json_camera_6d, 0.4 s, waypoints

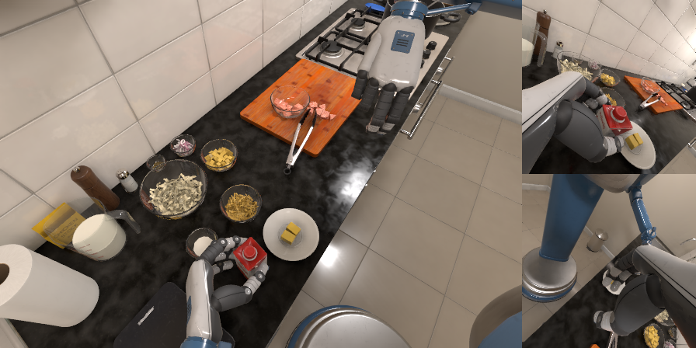R 277 -137 619, 0 57 82, -35 77 -53, 55, tips 21 28 177, 34 105 178, 9 105 178, -14 57 94, -31 55 84. L -25 187 594, 66 -23 71, 67 61 -42, 48, tips 21 -31 176, 30 -100 178, 5 -100 178, -18 -100 172, -39 -98 155. Camera 693, 0 -57 -82
{"right": {"position": [0.277, -0.137, 0.619], "rotation": [0.938, 0.285, -0.198, -0.347, 0.771, -0.535], "gripper": 0.055, "thumb": [0.021, 0.028, 0.177], "index": [0.034, 0.105, 0.178], "middle": [0.009, 0.105, 0.178], "ring": [-0.014, 0.057, 0.094], "little": [-0.031, 0.055, 0.084]}, "left": {"position": [-0.025, 0.187, 0.594], "rotation": [0.337, -0.755, -0.563, 0.667, 0.613, -0.423], "gripper": 0.048, "thumb": [0.021, -0.031, 0.176], "index": [0.030, -0.100, 0.178], "middle": [0.005, -0.100, 0.178], "ring": [-0.018, -0.100, 0.172], "little": [-0.039, -0.098, 0.155]}}

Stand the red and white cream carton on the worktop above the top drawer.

{"right": {"position": [0.278, -0.137, 0.619], "rotation": [0.938, 0.285, -0.198, -0.347, 0.771, -0.534], "gripper": 0.055, "thumb": [0.021, 0.028, 0.177], "index": [0.034, 0.105, 0.178], "middle": [0.009, 0.105, 0.178], "ring": [-0.014, 0.057, 0.093], "little": [-0.030, 0.055, 0.084]}, "left": {"position": [-0.024, 0.193, 0.599], "rotation": [0.340, -0.757, -0.557, 0.668, 0.612, -0.424], "gripper": 0.033, "thumb": [0.022, -0.070, 0.165], "index": [0.029, -0.078, 0.172], "middle": [0.006, -0.088, 0.174], "ring": [-0.017, -0.094, 0.171], "little": [-0.039, -0.098, 0.155]}}
